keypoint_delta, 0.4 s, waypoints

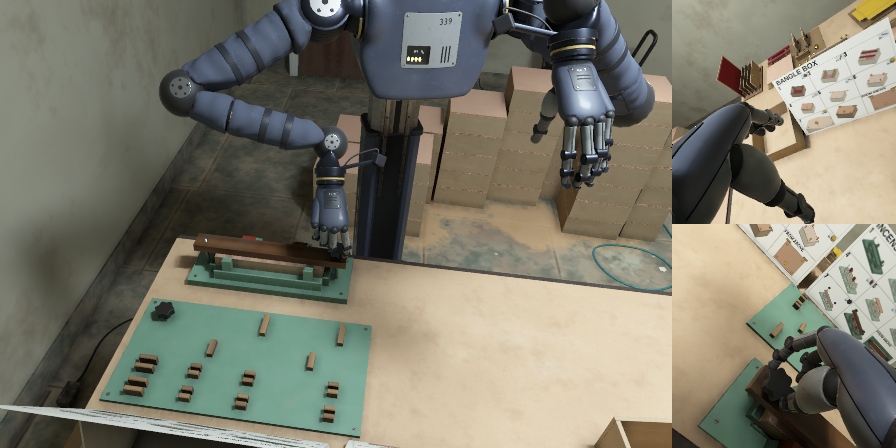R 29 798 861, 0 100 -1, 5 -1 -100, 9, tips -2 30 125, 31 64 125, 6 44 71, -10 40 64, -21 40 57. L 338 439 683, 0 100 0, -14 0 99, 96, tips 15 12 123, 21 -106 124, 4 -106 125, -13 -107 122, -28 -104 102. Base. Camera 902, 2 65 76, 100 -3 0

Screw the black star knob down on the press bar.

R500500500500500515501499486t507489500i492510500m500500500r500500500l500500500 L500500500 B500500500
